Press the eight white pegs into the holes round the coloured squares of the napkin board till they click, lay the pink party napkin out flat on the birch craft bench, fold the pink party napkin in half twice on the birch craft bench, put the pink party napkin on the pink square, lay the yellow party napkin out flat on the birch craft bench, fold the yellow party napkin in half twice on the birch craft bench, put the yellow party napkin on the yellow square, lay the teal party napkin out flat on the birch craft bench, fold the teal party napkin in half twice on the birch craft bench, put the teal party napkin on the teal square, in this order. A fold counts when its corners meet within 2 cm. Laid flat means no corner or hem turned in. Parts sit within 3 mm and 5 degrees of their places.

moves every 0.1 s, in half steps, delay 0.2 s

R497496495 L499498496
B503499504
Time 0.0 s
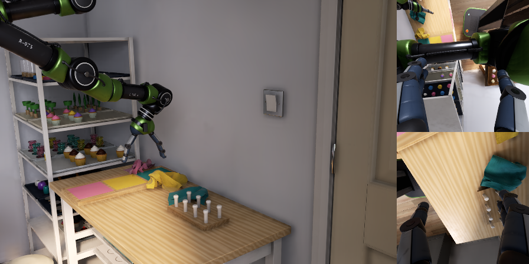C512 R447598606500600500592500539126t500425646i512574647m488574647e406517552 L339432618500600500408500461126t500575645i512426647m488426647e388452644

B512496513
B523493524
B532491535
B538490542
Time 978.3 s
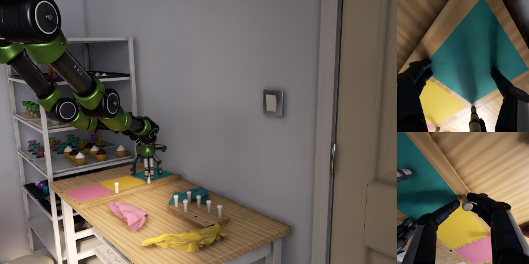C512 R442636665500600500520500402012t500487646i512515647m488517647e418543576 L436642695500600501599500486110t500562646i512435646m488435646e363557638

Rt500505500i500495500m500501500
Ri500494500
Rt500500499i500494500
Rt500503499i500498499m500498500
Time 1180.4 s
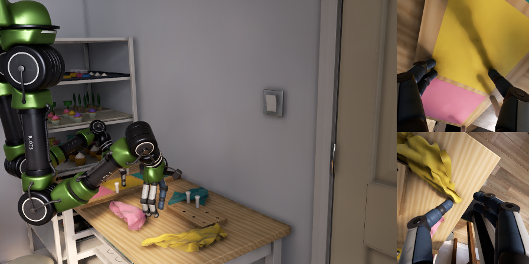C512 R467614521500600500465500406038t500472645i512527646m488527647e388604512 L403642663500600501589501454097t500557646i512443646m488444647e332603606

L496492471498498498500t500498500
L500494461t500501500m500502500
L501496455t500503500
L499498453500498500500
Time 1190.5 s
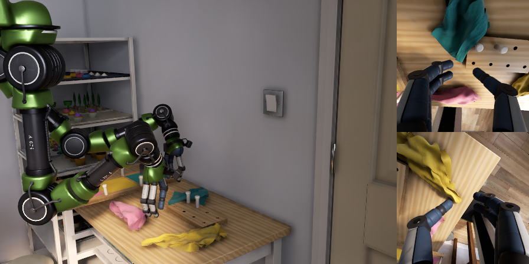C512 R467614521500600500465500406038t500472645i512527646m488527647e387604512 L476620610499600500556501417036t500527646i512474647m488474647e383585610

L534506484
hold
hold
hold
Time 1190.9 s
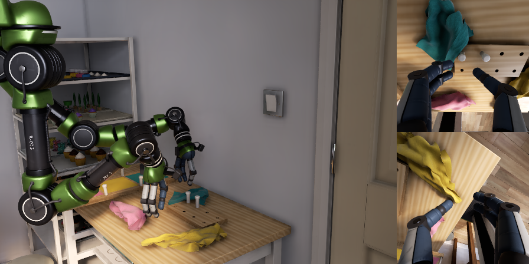C512 R467614521500600500465500406038t500472645i512527646m488527647e387604512 L486622606499600499552500414036t500527646i512474647m488474647e392577609

hold
hold
hold
L495500503
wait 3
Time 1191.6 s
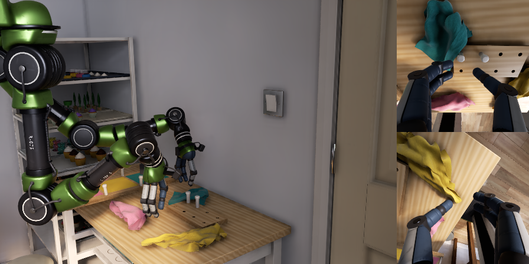C512 R467614521500600500465500406038t500472645i512527646m488527647e387604512 L486622606499600499552500414036t500527646i512474647m488474647e392577609

hold
L498510500
L498522502
L500536502
L501544504502500498500
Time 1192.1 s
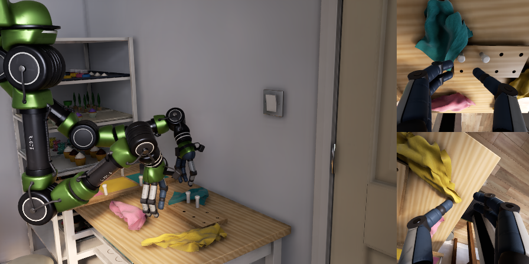C512 R467614521500600500465500406038t500472645i512527646m488527647e387604512 L486623606499600499552500414036t500527646i512474647m488474647e392577609

L499548504
L497548504
L498542502
L498532502
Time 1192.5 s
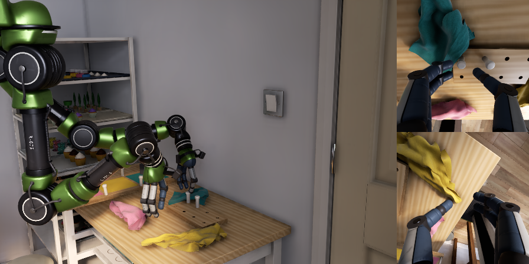C512 R467614521500600500465500406038t500472645i512527646m488527647e387604512 L486631607500600500552500414036t500527646i512474647m488474647e392577609

L500518502
L498508500
L498502500
hold
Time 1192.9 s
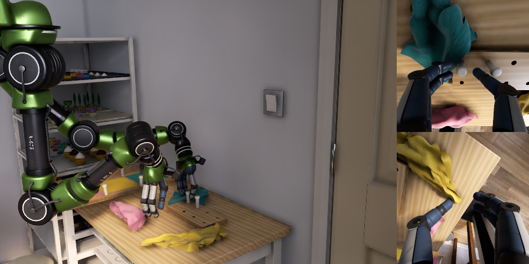C512 R467614521500600500465500406038t500472645i512527646m488527647e387604512 L487636607500600500552500414036t500527646i512474647m488474647e392577609

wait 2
Lt500494500i500506500m500505500
hold
Lt500494500i500506500m500505500
Lt500494500i500506500m500505500
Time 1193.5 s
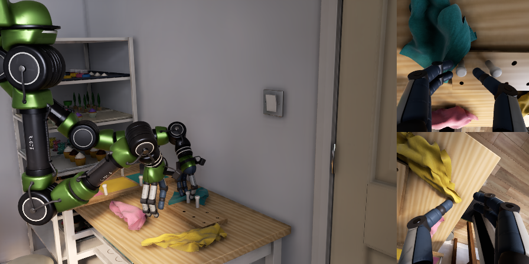C512 R467614521500600500465500406038t500472645i512527646m488527647e387604512 L487637607500600500552500414035t500527646i512475647m488475647e392577609

Lt500494500i500506500m500505500
Lt500494500i500506500m500505500
Lt500494500i500506500m500505500
Lt500494500i500506500m500505500
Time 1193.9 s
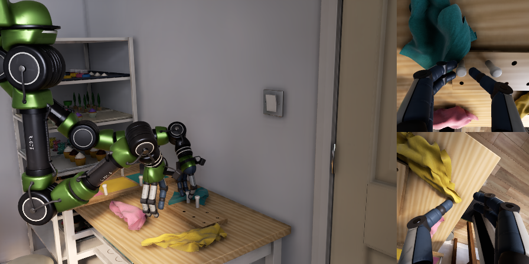C512 R467614521500600500465500406038t500472645i512527646m488527647e387604512 L487637607500600500552500414020t500519646i512482647m488481647e392577609

Lt500494500i500506499m500505500
Lt500499500i500502499m500505500
Lm500505500
Lm500505500
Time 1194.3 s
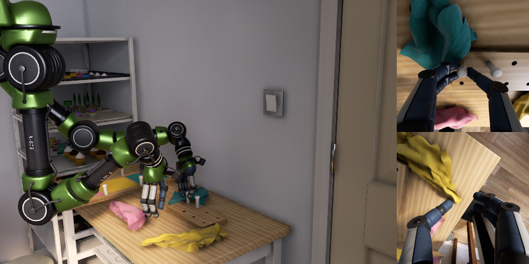C512 R467614521500600500465500406038t500472645i512527646m488527647e387604512 L487637607500600500552500414008t500513646i512487648m488486647e392577609

Lm500505500
Lm500505500
Lt500495498i500503499m500501499
Lt500494498i500504499m500501499
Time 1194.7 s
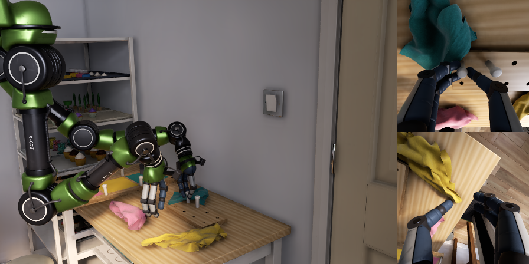C512 R467614521500600500465500406038t500472645i512527646m488527647e387604512 L487637607500600500552500414006t500513646i512487647m488492647e392577609

hold
Li500506498m500501499
Lm500502499
hold
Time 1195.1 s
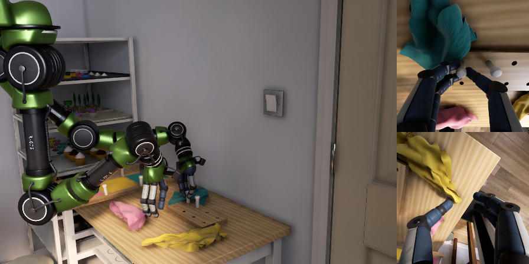C512 R467614521500600500465500406038t500472645i512527646m488527647e387604512 L487637607500600500552500414003t500511645i512487647m488494646e392577609

hold
Lt500495498i500507497m500502499
Li500508497
Lt500494498m500503499
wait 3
Li500508497
hold
hold
L498492500
L496484499
L496474501
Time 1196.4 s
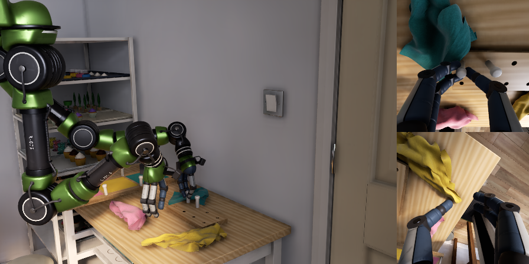C512 R467614521500600500465500406038t500472645i512527646m488527647e387604512 L487637607500600500552500414002t500510645i512488647m488495646e392577609

L496470501
L498472502
L498476502
L498484500
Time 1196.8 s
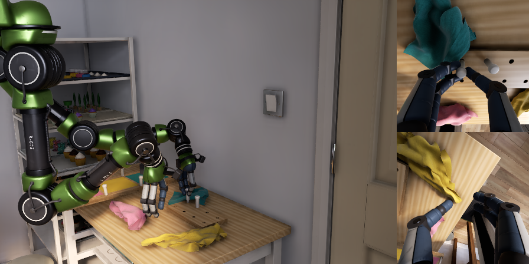C512 R467614521500600500465500406038t500472645i512527646m488527647e387604512 L486633607500600500552500414001t500510645i512488647m488495645e392577609

hold
hold
hold
L497480505500496500500
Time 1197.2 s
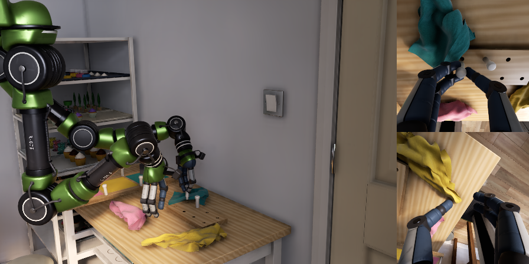C512 R467614521500600500465500406038t500472645i512527646m488527647e387604512 L486631607500600500552500414001t500510645i512488647m488495645e392577609

L496458511500490500500
L491436523500484500500
L485428534500480500500
L475442554500476500500
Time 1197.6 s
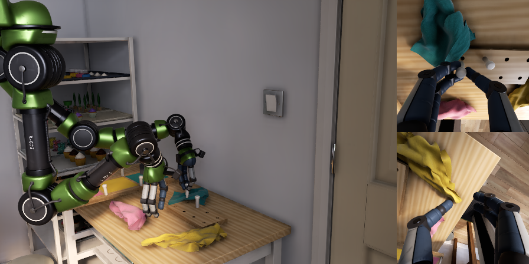C512 R467614521500600500465500406038t500472645i512527646m488527647e387604512 L486628607500600500554500416001t500510645i512488647m488495645e392577609

L463464572500472500500
L455482585500472500500t500494498i500509497
L452490588500472500500
L452494588500472500500
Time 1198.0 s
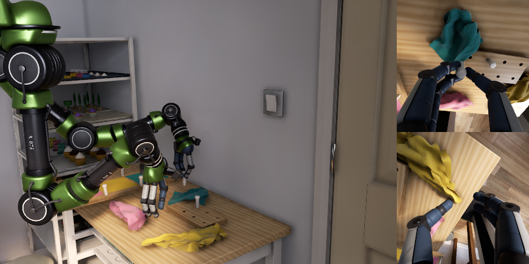C512 R467614521500600500465500406038t500472645i512527646m488527647e387604512 L483618615500600500564500423001t500510645i512488647m488496645e389580612

L452496588500472500500
L452496588500474500500
L450496586500474500500
L450498588500474500500
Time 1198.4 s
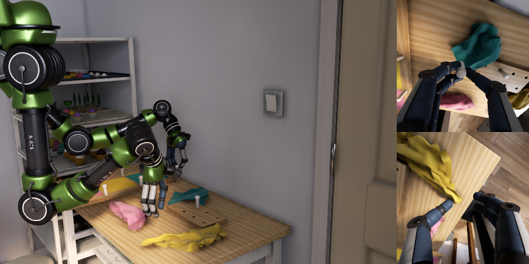C512 R467614521500600500465500406038t500472645i512527646m488527647e387604512 L476617630500600500576500435001t500510645i512488647m488496645e382584617

L450500588502472500500
L452500590502472500500
L452500588500472500500
L452500588500474500500
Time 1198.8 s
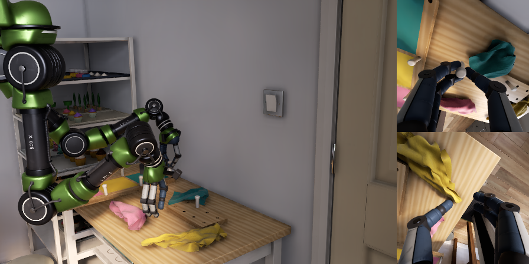C512 R467614521500600500465500406038t500472645i512527646m488527647e387604512 L467617645500600500585499447001t500510645i512488647m488496645e376587621

L454502589500474500500
L455502591502474500500
L457502591502474500500
L459502594500474500500
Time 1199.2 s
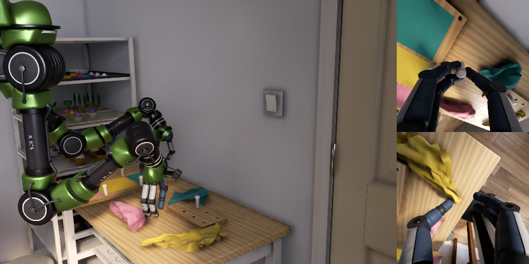C512 R467614521500600500465500406038t500472645i512527646m488527647e387604512 L460617660500600500592499461001t500510645i512488647m488496645e372588626

L461504594500474500500
L461504594500476500500
L459506592502476500500
L460504590502476500500
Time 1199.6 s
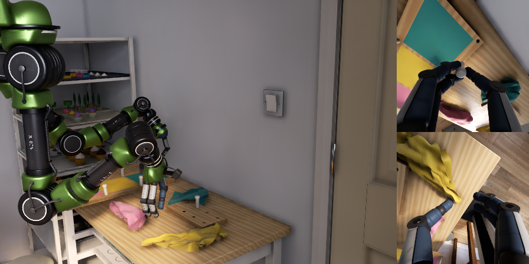C512 R466614521500600500465500406038t500472645i512527646m488527647e387604512 L453618675500600500597499476000t500510645i512488647m488496645e369588631

L460506590502476500500i500510496m500501500
L458506588500476500500
L458504588500474500500
L458502590500474500500
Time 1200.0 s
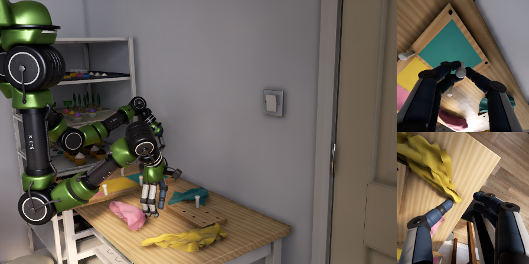C512 R466614521500600500465500406038t500472645i512527646m488527647e387604512 L446619691500600500599500490000t500510645i512488647m488496645e367586636

L460502588502476500500
L466502577502480500500
L474502560502484500500
L483502535
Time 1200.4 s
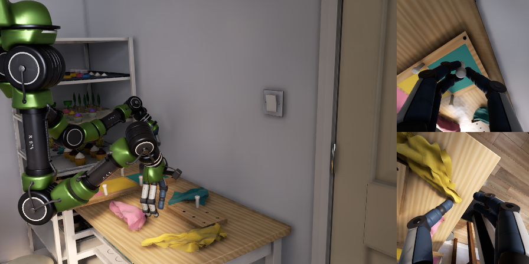C512 R466614521500600500465500406038t500472645i512527646m488527647e387604512 L440620706500600500600500504000t500510645i512488647m488496646e365584643

hold
hold
hold
hold
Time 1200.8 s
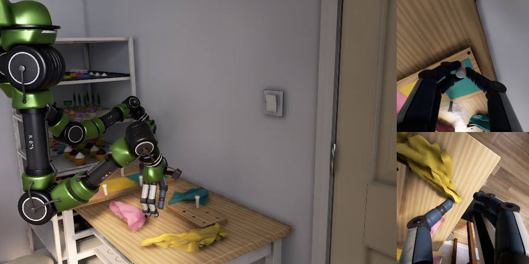C512 R466614521500600500465500406038t500472645i512527646m488527647e387604512 L436621714500600500599500511000t500510645i512488647m488496646e365582646

L500498500
hold
L502502500
L504506501502500500500
L506510501504500501500
L506510501506500501500
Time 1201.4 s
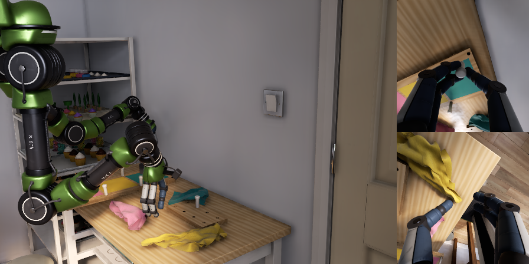C512 R466614521500600500465500406038t500472645i512527646m488527647e387604512 L436621714500600500599500511000t500510645i512488647m488496646e365582646

L506510501506500501500
L506510501506500501500
L508510502
L508512502504500501500
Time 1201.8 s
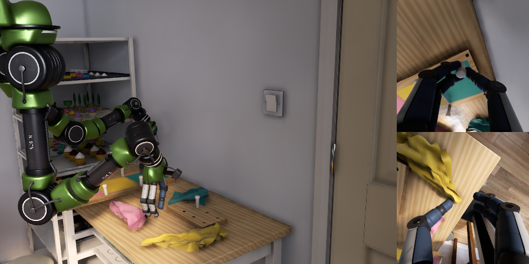C512 R466614521500600500465500406038t500472645i512527646m488527647e387604512 L437623715499600503599501511000t500510645i512488647m488496646e366582646

L508512502506500501500
L506512501
L504510501506500501500
L504510501
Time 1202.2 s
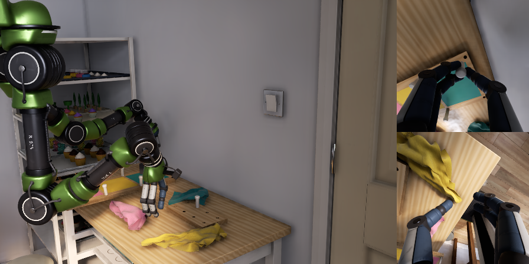C512 R466614521500600500465500406038t500472645i512527646m488527647e387604512 L439625715498600505599501511000t500510645i512488647m488496646e366582646

L504510501
L504512501502500500500
L504512501
L504512501
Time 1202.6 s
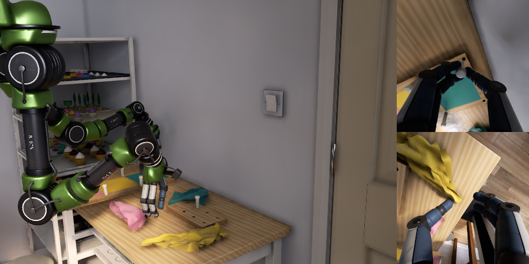C512 R466614521500600500465500406038t500472645i512527646m488527647e387604512 L440627716498600508599501512000t500510645i512488647m488496646e367582645

L504510501502500500500
L502512500
L502512500
L500512500
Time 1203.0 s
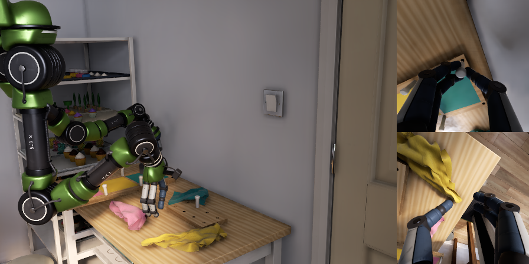C512 R466614521500600500465500406038t500472645i512527646m488527647e387604512 L441629716497600508599502512000t500510645i512488647m488496646e367581645

L500508500
hold
Lt500495498m500499500
hold
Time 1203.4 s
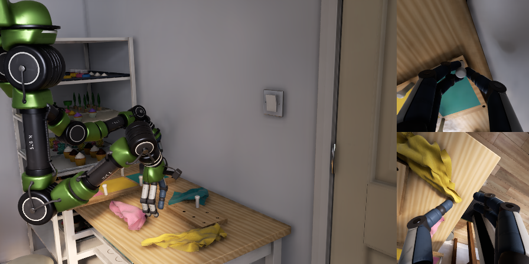C512 R466614521500600500465500406038t500472645i512527646m488527647e387604512 L441632716497600509599502512000t500510645i512488647m488496646e367581645

L498498498
hold
L498500498
L498502500
L498504500i500511495m500501500
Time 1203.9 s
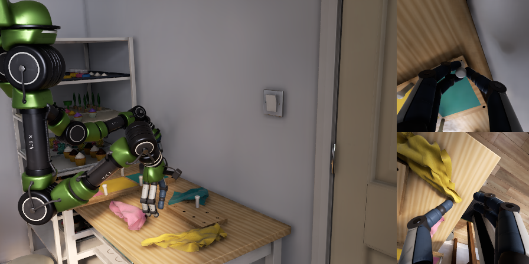C512 R466614521500600500465500406038t500472645i512527646m488527647e387604512 L441632716497600509599502512001t500510645i512488647m488495645e367581645

L498504498t500494498
L498504498
Lt500494497
hold
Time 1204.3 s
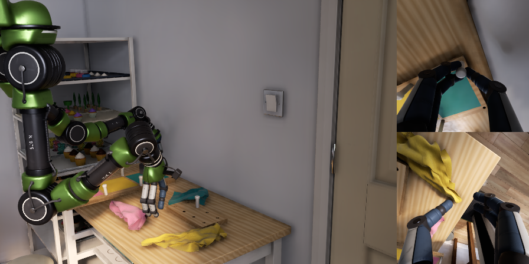C512 R466614521500600500465500406038t500472645i512527646m488527647e387604512 L441633716497600509599502512000t500510645i512489646m488496646e367581645

hold
hold
hold
hold
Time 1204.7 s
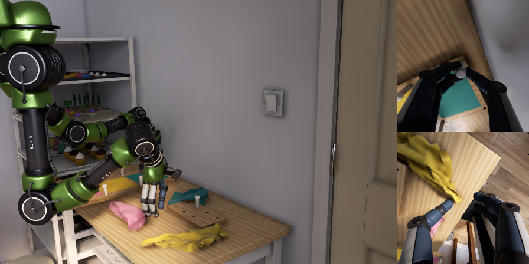C512 R466614521500600500465500406038t500472645i512527646m488527647e387604512 L441633716497600509599502512000t500510645i512489646m488496646e367582645

hold
L501498496
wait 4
L498498500
L496500499
hold
L498502500
L498502500
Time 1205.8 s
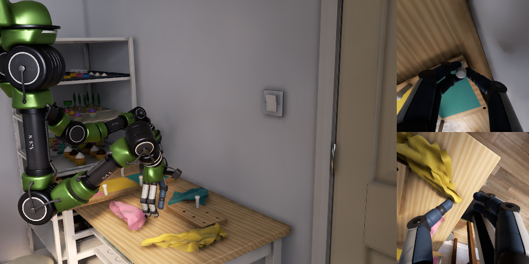C512 R466614521500600500465500406038t500472645i512527646m488527647e387604512 L441633716497600509599502512000t500510645i512489646m488496646e367582645

L500502500
L498504500
hold
L498504498
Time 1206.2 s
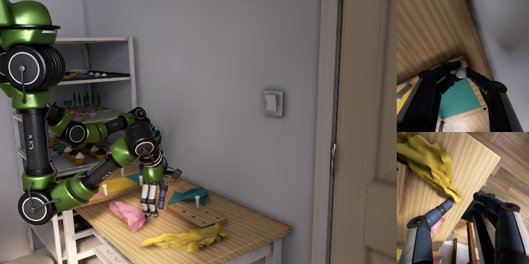C512 R466614521500600500465500406038t500472645i512527646m488527647e387604512 L441634716497600509599502512000t500510645i512489646m488496646e367582645

L498504498
L498504498
L498504500
L498506500
